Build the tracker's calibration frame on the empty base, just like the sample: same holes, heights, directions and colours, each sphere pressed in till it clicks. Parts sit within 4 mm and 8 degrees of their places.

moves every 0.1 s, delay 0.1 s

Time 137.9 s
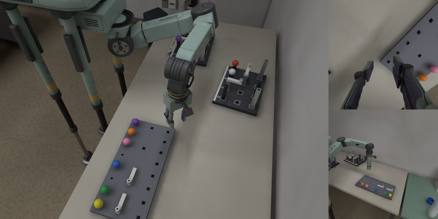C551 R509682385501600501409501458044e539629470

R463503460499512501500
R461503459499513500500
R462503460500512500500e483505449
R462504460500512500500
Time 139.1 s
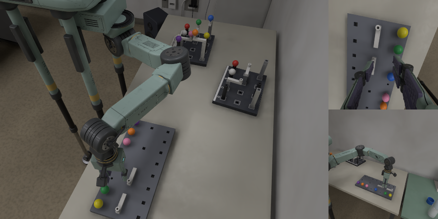C551 R458688333500600501401500513044e507634408

R472517469498510500500
R481520478499507500500
R491522489499503500500
R498517496
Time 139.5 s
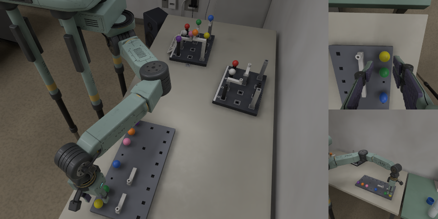C551 R445695320501600501404500527044e492640397

R501508499
hold
hold
hold
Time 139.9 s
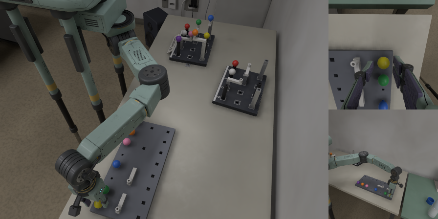C551 R445699319500600500404500528044e492642396

R500506501
R500512501
R500513500
R500509499
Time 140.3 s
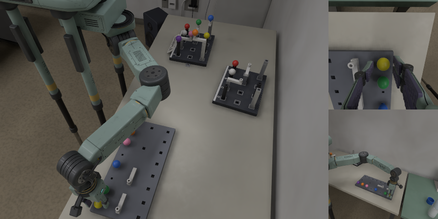C551 R445703319500600500404500528044e492643396

hold
R500501500
R500500500500500500460
R500500500500500500460
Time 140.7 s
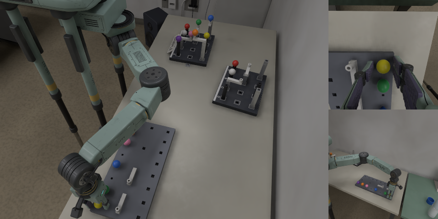C551 R445704319500600500404500528044e492644396

R500500500500500500460
R500500500500500500462
hold
hold
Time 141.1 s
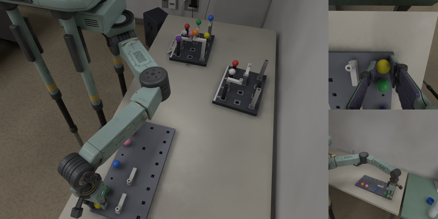C551 R445704319500600500404500528028e492644396

hold
hold
R500499500
R500491500
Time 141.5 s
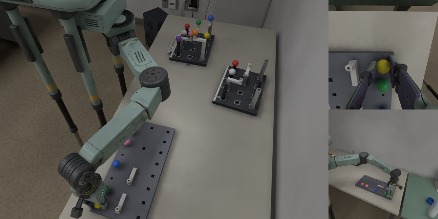C551 R445704319500600500404500528027e492644396

R502481501
R507471506
R515467512
R526469520500501500500
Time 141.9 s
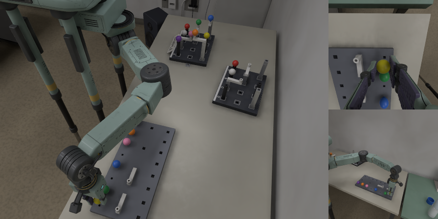C551 R447695321500600499404501528027e493640397

R533474526
R539480531501501500500
R541484532
R543488533501501500500
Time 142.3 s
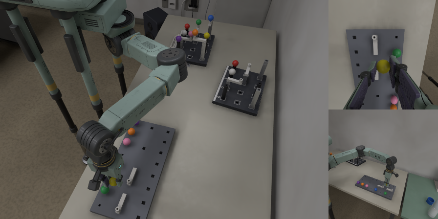C551 R461685332501600499404501529027e507634407

R543490534
R543492534501501501500e532501537
R542494533
R543495534501501500500
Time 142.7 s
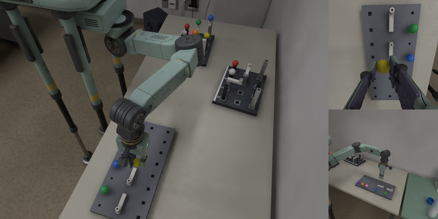C551 R480680346500600499405500530027e522632423

R543495534
R543494534501501500500
R543494534501501500500
R543495534501501500500
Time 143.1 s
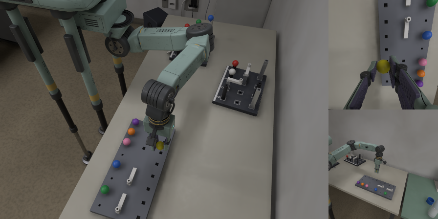C551 R499678361500600499405500532027e532632441

R543494533501501500500
R542494533501501500500
R542494534
R542495533500501500500
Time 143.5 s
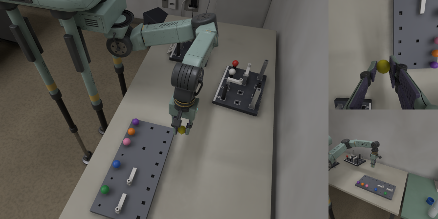C551 R517675375500600500406500533027e538632459

R543495533e501492539
R543494533501501499500e498489537
R542494533e498495534
R542495534500501500500
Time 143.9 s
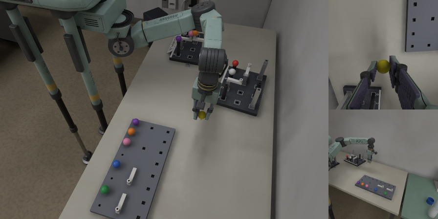C551 R536673390500600500406500535027e539631476

R542495533
R544495534
R543495534501501499500e494495524
R543496534e491488524
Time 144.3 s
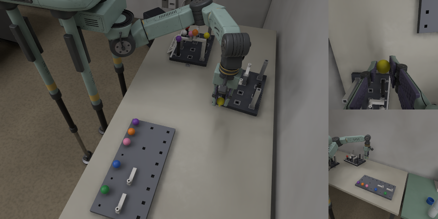C551 R554671404499600499407500536027e539632489

R542495533500501499500
R542496533500501500500
R544497534
R543498534501501499500
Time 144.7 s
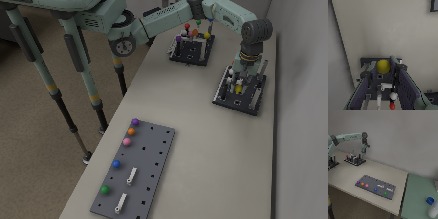C551 R571669417500600500407500537027e536630498

R543498534
R542500534500501499500
R541502532
R535504527
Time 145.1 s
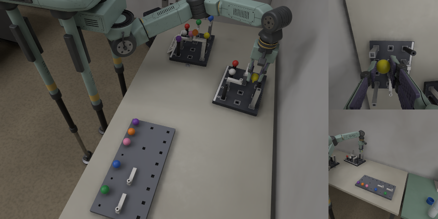C551 R591668433499600500408500538027e536631500

R528507521501501499500
R516513512
R506516504
R501511501
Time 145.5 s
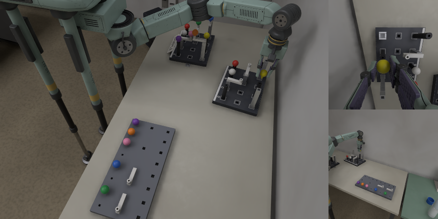C551 R602672441500600500408500539027e537633500

hold
hold
hold
hold
R500506499
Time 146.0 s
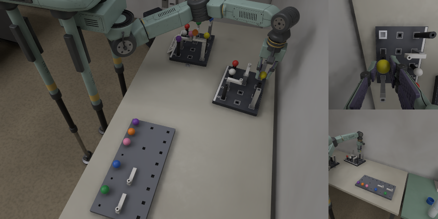C551 R602674441500600500408500539027e537634501

R501511499
R501511499
R500508500
R500508500
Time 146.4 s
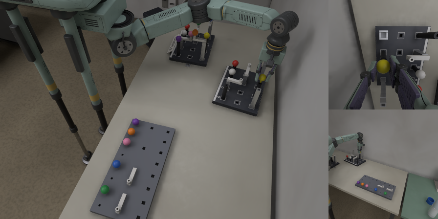C551 R602678441500600500408500539027e537636501

R500508500
R500505500
hold
hold
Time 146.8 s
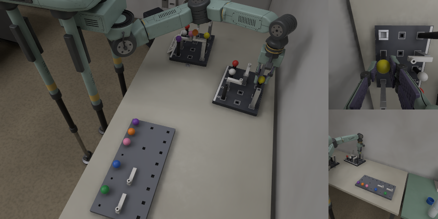C551 R602681441500600500408500539027e538637502

R500502500
R500505500
R500507500
R500507500
hold
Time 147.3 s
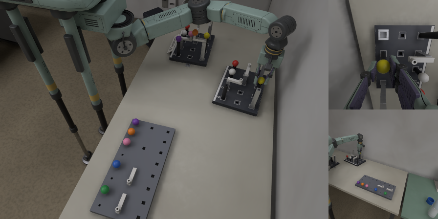C551 R602682441500600500408500539027e538638502

hold
R500502500
R500501500500500501517
R500500500
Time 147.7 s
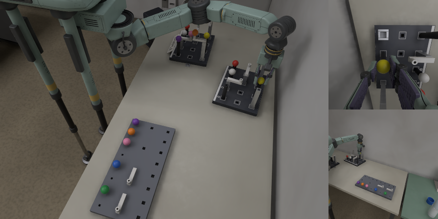C551 R602682441500600500408500539027e538638502

hold
hold
hold
hold
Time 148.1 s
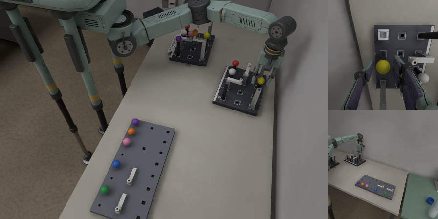C551 R602682441500600500408500539044e538638502

R500498500
R500491500
R498482499
R490475497
R480473494500499500500
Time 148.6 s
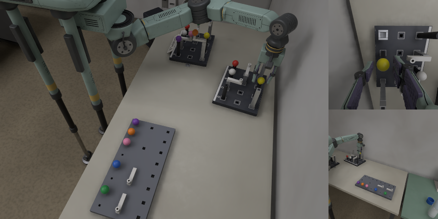C551 R602679441500600500408500539044e537636501

R467480490
R457488487500499500500
R452496486500499500500
R450502486
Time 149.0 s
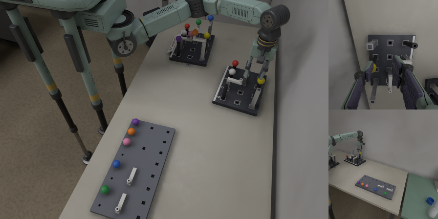C551 R588670437501600500408500538044e534631506

R448506485500498501500
R447508484
R449509485
R448510485499499501500
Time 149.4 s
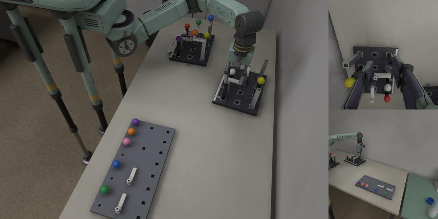C551 R566671431501600501407501536044e532630512

R448510485499498501500
R449509485
R450509484500499502500
R450509484500498502500
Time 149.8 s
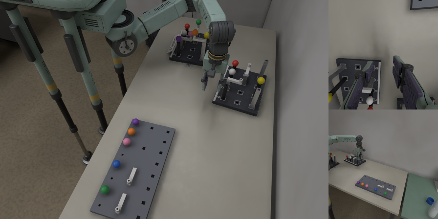C551 R544676425501600500406501535044e531629513

R448510485
R447510485
R449510485499499501500
R448510484
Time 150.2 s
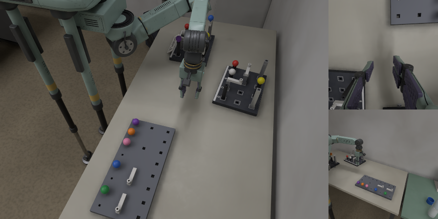C551 R522680418501600500406501533044e532626508

R450511484500498501500e511502470
R450511485e514510463
R450512485500499501500e511504462
R450513485e509504456
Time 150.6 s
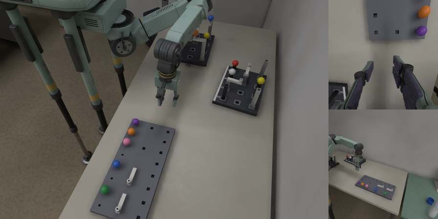C551 R500684412500600500405500531044e536626495

R451514485499499500500e508509450
R452516485499498501500e503505449
R458517488e497499454
R467517491
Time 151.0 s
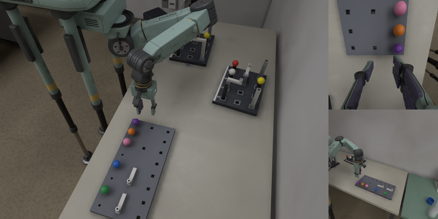C551 R479691406501600500404501529044e538627474

R480519494
R492519497
R499511499
R500503500500500500500
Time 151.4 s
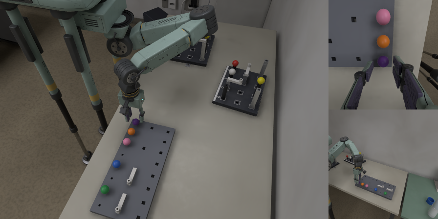C551 R469699403500600500404500528044e537627462

R500500500
hold
R500501500
R500506500
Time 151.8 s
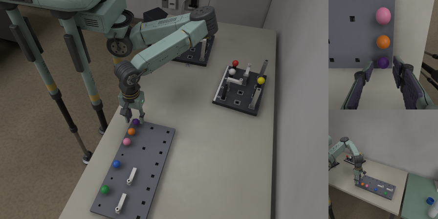C551 R469699403500600500404500528044e537627462

R501512500
R501512500
R500508500
R500505500
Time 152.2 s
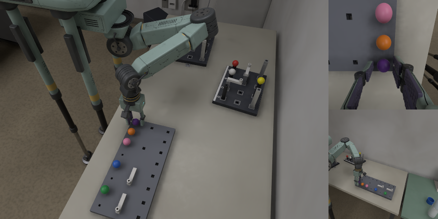C551 R469704403500600500404500528044e538629461

hold
hold
R500499500500500500460
R500499500500500500460
R500500500500500500460
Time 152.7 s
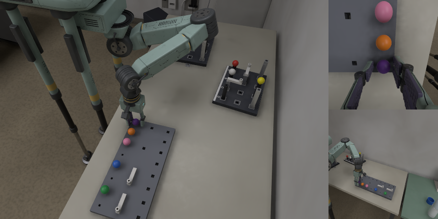C551 R469705403500600500404500528044e538629461

R500500500500500500460
hold
hold
hold
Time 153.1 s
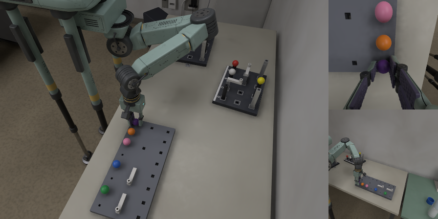C551 R469704403500600500404500528028e538629461

hold
R500499500
R500491500
R502482501
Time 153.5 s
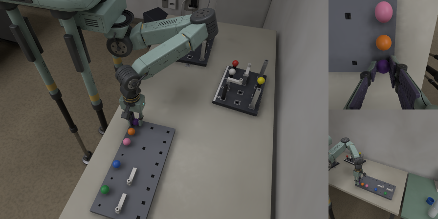C551 R469704403500600500404500528027e538629461

R511477504
R523477508
R534477513500501500500
R542478516
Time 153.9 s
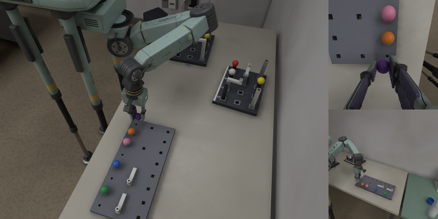C551 R474695405500600500404500529027e538627469

R547480518501502500500
R549482519
R548483518501502499500e496511541
R549483518e495512538
